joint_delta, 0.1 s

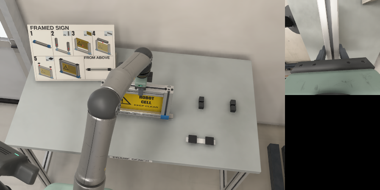R joints 13 27 -2 93 1 60 -106, 560 -136 223, 0 1 -100, 100 0 0, 40. Torso joints 476. Camera -268 -197 1475, 54 4 -84, 10 -99 2

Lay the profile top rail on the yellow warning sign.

R501503501502501496499490
